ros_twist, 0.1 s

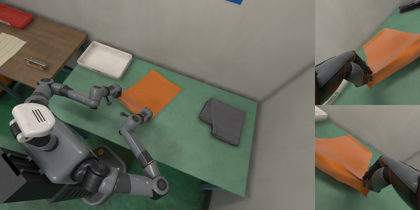R 504 -119 99, 14 1 -99, 99 0 14, 0, tips 15 35 124, 24 51 125, 6 51 126, -13 47 121. L 493 126 99, 12 0 -99, -99 -1 -12, 0, tips 17 -36 124, 24 -53 126, 6 -52 125, -13 -48 121. Base. Camera 178 -403 1162, 38 24 -90, 65 -75 8

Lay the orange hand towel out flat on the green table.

right_twist: {linear: {x: -0.085, y: 0.006, z: -0.072}, angular: {x: -0.01, y: 0.15, z: 0.00}}
right_gripper: {position: 0.000}
right_thumb: {thumb_x: 0.000, thumb_y: 0.000, thumb_z: 0.000}
right_index: {index_x: 0.000, index_y: 0.000, index_z: 0.000}
right_middle: {middle_x: 0.000, middle_y: 0.000, middle_z: 0.000}
right_ring: {ring_x: 0.000, ring_y: 0.000, ring_z: 0.000}
left_twist: {linear: {x: -0.079, y: -0.006, z: -0.067}, angular: {x: -0.03, y: 0.13, z: 0.01}}
left_gripper: {position: 0.000}
left_thumb: {thumb_x: 0.000, thumb_y: 0.000, thumb_z: 0.000}
left_index: {index_x: 0.000, index_y: 0.000, index_z: 0.000}
left_middle: {middle_x: 0.000, middle_y: 0.000, middle_z: 0.000}
left_ring: {ring_x: 0.000, ring_y: 0.000, ring_z: 0.000}
cmd_vel: {linear: {x: 0.000, y: 0.000}, angular: {z: 0.00}}
